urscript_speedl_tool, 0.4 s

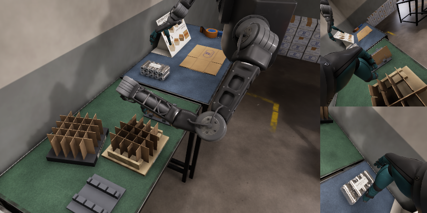R 27 631 1393, 0 100 0, -100 0 3, 96, tips 15 -12 123, 21 106 124, 4 106 125, -13 107 122. L -37 717 835, 3 100 4, -50 5 -86, 13, tips 15 -32 124, 23 -61 125, 6 -61 125, -10 -40 66. Camera 1678, 2 64 77, 100 -3 0

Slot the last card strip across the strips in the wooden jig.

speedl(in_tool([0.000, 0.000, 0.000, 0.00, 0.00, 0.00]), a=5) # right
rq_move(0) # right
set_thumb([0.000, 0.000, 0.000]) # right
set_index([0.000, 0.000, 0.000]) # right
set_middle([0.000, 0.000, 0.000]) # right
set_ring([0.000, 0.000, 0.000]) # right
speedl(in_tool([-0.013, -0.216, 0.020, -0.08, -0.01, -0.12]), a=5) # left
rq_move(218) # left
set_thumb([0.000, 0.000, 0.000]) # left
set_index([0.000, 0.000, 0.000]) # left
set_middle([0.000, 0.000, 0.000]) # left
set_ring([0.000, 0.000, 0.000]) # left
